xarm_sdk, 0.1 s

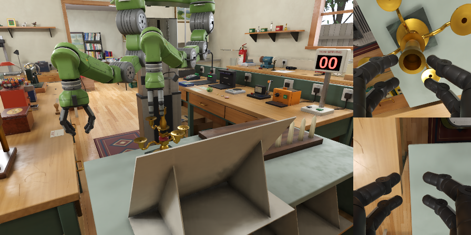R 372 -509 1030, 0 0 -100, 0 100 0, 29, tips 18 -23 147, 18 22 147, -18 22 147, -18 -22 147. L 434 -233 1073, -1 1 -100, 93 -36 -1, 37, tips 19 27 146, 18 -27 147, -18 -26 146, -18 26 146. Base. Camera 1176 -513 1321, -85 42 -33, 45 89 -2
right.set_servo_cartesian([371.6, -508.6, 1029.9, 180.0, -0.1, -180.0])
right.set_gripper_position(197)
right.move_thumb(18.4, -22.8, 146.7)
right.move_index(18.4, 22.5, 146.6)
right.move_middle(-18.4, 22.5, 146.6)
right.move_ring(-18.4, -22.4, 146.6)
left.set_servo_cartesian([433.5, -233.1, 1073.0, -179.4, -0.4, 69.0])
left.set_gripper_position(252)
left.move_thumb(18.8, 26.7, 146.4)
left.move_index(18.4, -26.7, 146.6)
left.move_middle(-18.4, -26.3, 146.4)
left.move_ring(-18.4, 26.2, 146.4)
base.move(0.0, 0.0, 0.0)

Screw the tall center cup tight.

right.set_servo_cartesian([371.8, -508.6, 1029.8, 180.0, -0.1, -180.0])
right.set_gripper_position(200)
right.move_thumb(18.4, -23.2, 146.1)
right.move_index(18.4, 22.6, 146.6)
right.move_middle(-18.4, 22.6, 146.6)
right.move_ring(-18.4, -22.6, 146.6)
left.set_servo_cartesian([443.9, -234.3, 1073.4, -179.9, -0.1, 97.0])
left.move_index(18.4, -26.6, 146.6)
left.move_middle(-18.4, -26.0, 146.9)
left.move_ring(-18.4, 25.9, 146.5)
base.move(-0.1, -0.1, 0.0)
